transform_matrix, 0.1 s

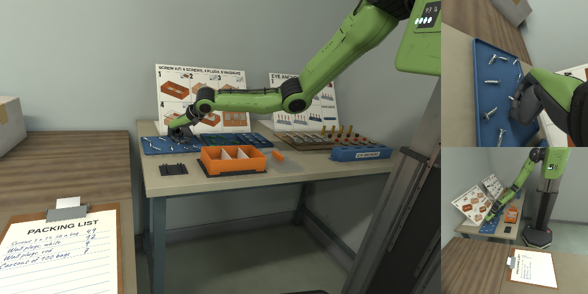R 517 -493 801, -13 -24 -96, 87 -50 1, 0, tips 18 37 106, 19 53 107, 6 43 71, -10 41 63. Base. Camera 555 383 1156, -20 -90 -37, -98 17 11
matrix: 0.484 0.865 -0.130 0.517 0.832 -0.501 -0.239 -0.493 -0.272 0.008 -0.962 0.801; gripper: 0.000; thumb: 0.018 0.037 0.106; index: 0.019 0.053 0.107; middle: 0.006 0.043 0.071; ring: -0.010 0.041 0.063
base: 0.000 0.000 0.000

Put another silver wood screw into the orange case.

matrix: 0.484 0.865 -0.131 0.516 0.829 -0.502 -0.246 -0.492 -0.279 0.010 -0.960 0.810; thumb: 0.018 0.042 0.104; index: 0.020 0.049 0.105; middle: 0.006 0.043 0.069; ring: -0.010 0.041 0.061
